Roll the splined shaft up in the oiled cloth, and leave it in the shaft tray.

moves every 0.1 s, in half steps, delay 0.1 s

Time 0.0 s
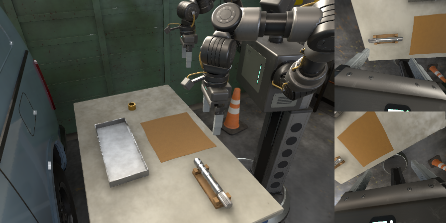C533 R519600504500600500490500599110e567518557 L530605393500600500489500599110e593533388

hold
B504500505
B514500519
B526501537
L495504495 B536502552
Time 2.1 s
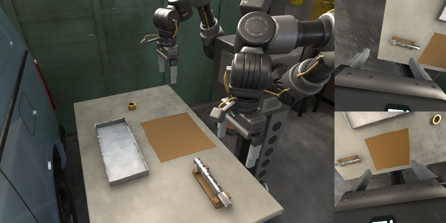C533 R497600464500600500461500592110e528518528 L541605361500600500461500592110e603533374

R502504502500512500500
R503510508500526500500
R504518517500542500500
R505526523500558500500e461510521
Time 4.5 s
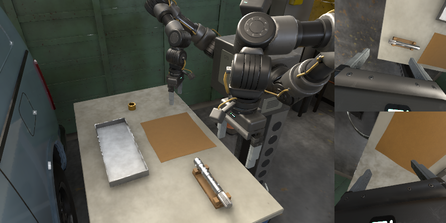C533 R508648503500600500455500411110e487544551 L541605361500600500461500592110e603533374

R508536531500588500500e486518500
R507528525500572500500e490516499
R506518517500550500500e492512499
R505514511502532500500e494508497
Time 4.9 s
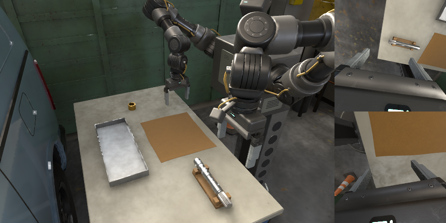C533 R509656509500600500412500453110e484548551 L541605361500600500461500592110e603533374

R501506506502516500500e498504500
R500502502
hold
hold
hold
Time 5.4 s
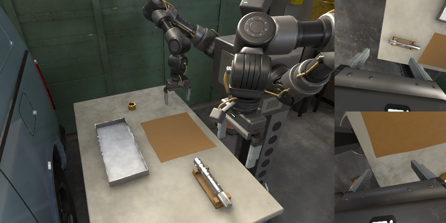C533 R510657510500600500407500462110e483549551 L541605361500600500461500592110e603533374

L504500498
L513500495502498500500
L521502494504498500500
L529504491506496503500e531502494
L535506490508496503500e541502493
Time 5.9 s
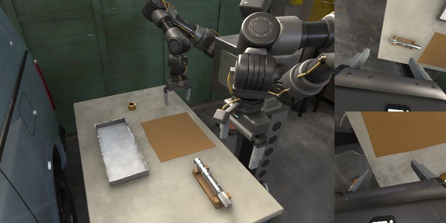C533 R509657510500600500407500462110e483549551 L543605361500600501460499592110e605534373

L543508491510496503500e546508489
L550512490512494503500e554514486
L554516490514494504500e560518487
L557520493513496506500e564522486
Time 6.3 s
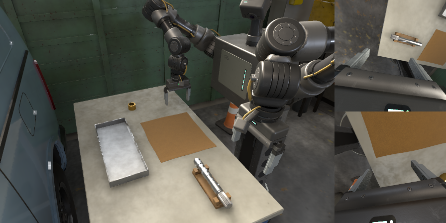C533 R510657510500600500407500462110e483549551 L552607358497600508457491590110e615536371

L559526497515496508500e568530484
L559530499517496508500e570536484
L556536501519498508500e571544482
L550540502519500510500e567550482
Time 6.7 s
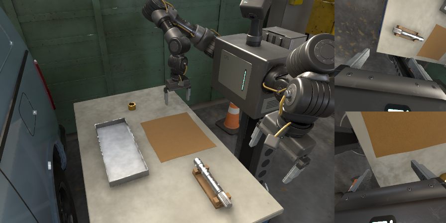C533 R510657510500600500407500462110e483549551 L565613357491598520455478586110e630542368

L546546502517500512500e565558482
L540550503514502514500e561566481
L532556504512504514500e555572480
L523560507512506514500e545574481
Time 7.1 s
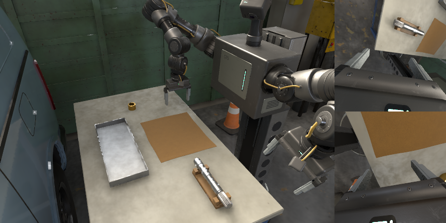C533 R510657510500600500407500462110e483549551 L575622358482593532458463583110e645555364

L513564510510510515500e535580480
L500566516510514515500e525584477
L489566523508516515500e511586475
L478566532508520517500e501586476
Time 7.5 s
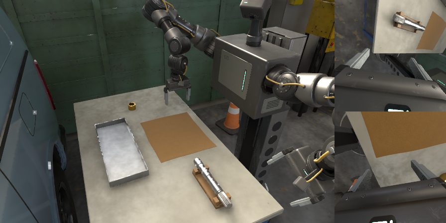C533 R510657510500600500407500462110e483549551 L578636360474587542469452582110e653572359

L469564539508524517500e489588474
L460558544506526515500e469580474
L452550549502530514500e457572473
L447546552500532516500
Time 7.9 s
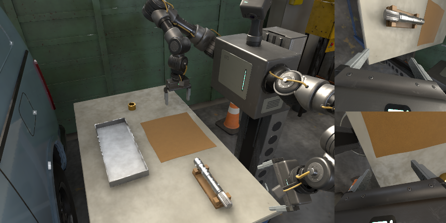C533 R510657510500600500407500462110e483549551 L571650368472581551490444582110e650591354

L445538554498534516500
L445530556494538513500e428550477
L443522554490540513500e420530478
L443516552488540513500e418506482
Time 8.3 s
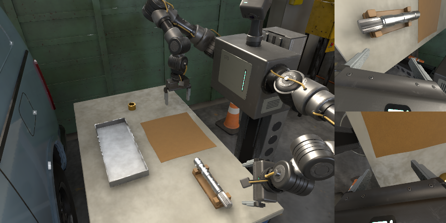C533 R510657510500600500407500462110e483549550 L560659379477579557518446582110e637604348

L448512550486542512500e413502485
L502502502500502500500
hold
L498500500500500500500
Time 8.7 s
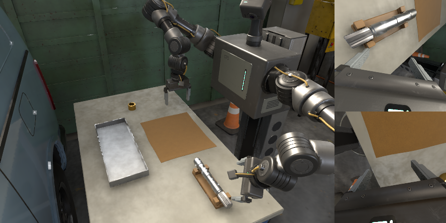C533 R510657510500600500407500462110e483549550 L556660383480580557527449581110e631605347

hold
hold
L504480497
L509462495500500500460
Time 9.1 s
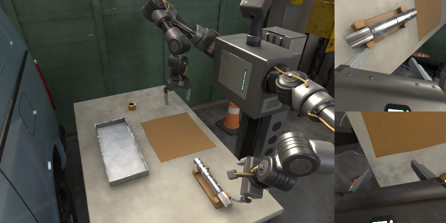C533 R510657510500600500407500462110e483549550 L556660383481580557527449582110e631605347

L507460495498504500460
L502468496496506502460
L500472498494508501461e490486497
Re500500500 L500474500494510501500e486472496
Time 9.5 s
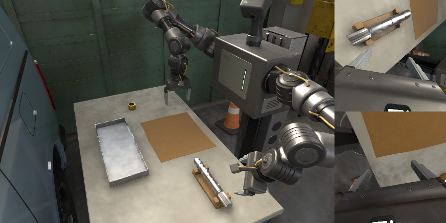C533 R510657510500600500407500462110e483549551 L557653382481581556529450582090e631603347

L492482501490516501500e476464495
L483492504486522502500e462462495
L479498506482524502500e454466494
L475502505477530503500e444464497
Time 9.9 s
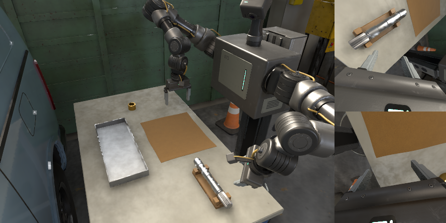C533 R510657510500600500407500462110e483549550 L556649382487585552539457581065e626597346

L469506508473536505500e432460500
L465506510471540505500e425452503
L463506510469542504500e422446509
L463504510469542504500e426442513
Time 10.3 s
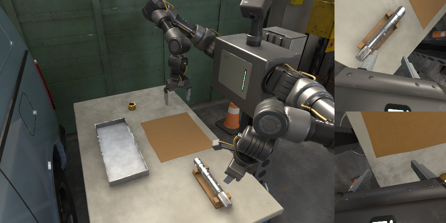C533 R510657510500600501407500462110e483549550 L549650383496593537560473575065e612588346

L463504510469542504500e427440519
L463504508469542504500e428436526
L463504508471540505500e432436532
L465504506475534505500e442442531
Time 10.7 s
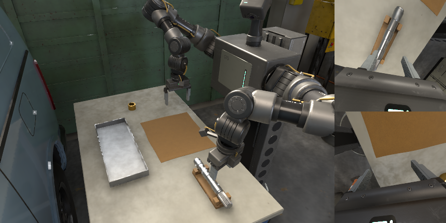C533 R510657510500600501407500462110e483549551 L541651385501599515582490556065e596575350

L473502505479528504500e454458527
L486500502488516503500
L494500501496506502500
hold
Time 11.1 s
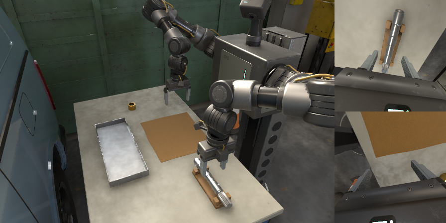C533 R509657510500600500407500462110e483549550 L535652386500600500592500539065e586566356

hold
L500516500500500500494
L500534502
L502548500
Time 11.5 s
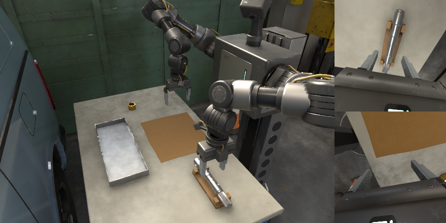C533 R510657510500600500407500462110e483549551 L535653386500600500592500538065e585567356

L500554498
L500550500
L500538500
L500520502
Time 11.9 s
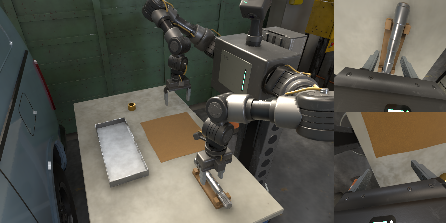C533 R510657510500600500407500462110e483549551 L535664386500600500592500538059e582573354

L500506502
hold
L500500500500500500460
L500500500500500500460
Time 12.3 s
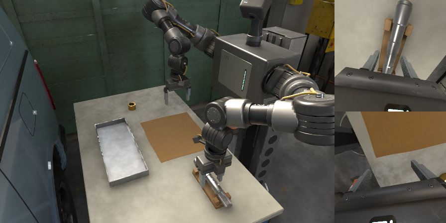C533 R510657510500600500407500462110e483549551 L535667386500600500592500538059e581575354

L500500500500500500460
L500498500500500500460
L500498500500500502471
hold
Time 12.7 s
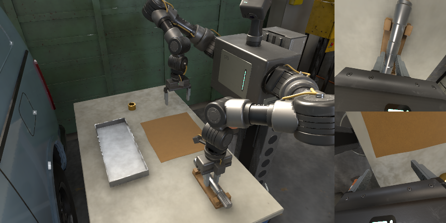C533 R510657510500600500407500462110e483549551 L535667386500600500592500538029e581575354

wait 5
L500496500
hold
hold
L500478500e505482505
L500458502e509470507
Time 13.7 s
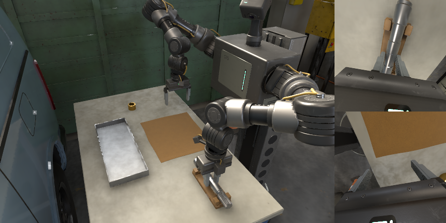C533 R509657510500600500407500462110e483549551 L535667386500600500592500538029e582575354

L496434516e506458513
L494418535e496452520
L484440569e462458532
L476474600e428468546
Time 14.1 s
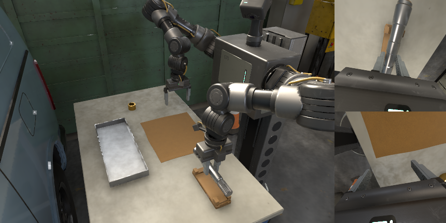C533 R510657510500600501407500462110e483549551 L534653391499600500592501539029e583567356

L472496615e411476556
L472498617e408480563
L474496618e409484571
L476496618502502500500e412486578
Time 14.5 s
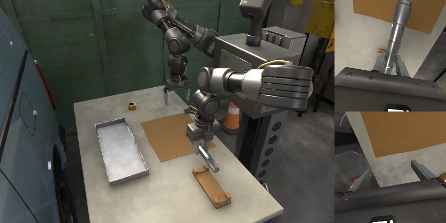C533 R509657510500600501407500462110e483549550 L528653415500600500592500539029e565562367

L474496616e417488585
L474498618e420492593
L474498616e428494598
L474496618e435492601
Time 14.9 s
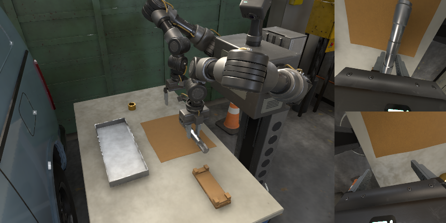C533 R509657510500600501407500462110e483549550 L522654439500600500592500538029e546560385

L474496616e441498602
L475500608e450504597
L482522584e458518580
L487542555e465534554
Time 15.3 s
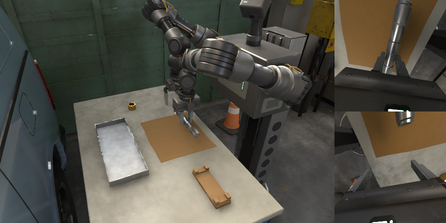C533 R509657510500600500407500462110e483549550 L517656463500600500593500538029e533560407

L495546524e475538527
L500536504e485532508
L500518496e494518499
R502500500 L502502498e500502502
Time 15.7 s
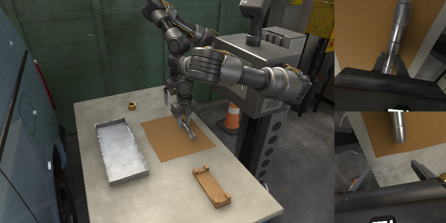C533 R509657510500600501407500462110e483549550 L515666468500600500593500538029e527568414

Le502496500
hold
L500494500
L500502500
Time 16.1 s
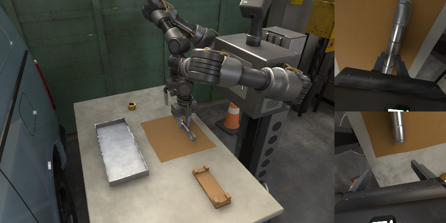C533 R509657510500600500407500462110e483549550 L515666468500600500593500538029e527569414

L500512500
L500516500
L500522500500500500516e495510505
L500512500e497504506
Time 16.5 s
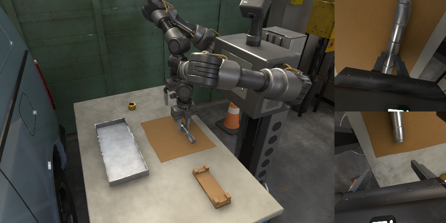C533 R509657510500600500407500462110e483549550 L515670468500600500593500538029e526572414

L500500500
hold
hold
hold
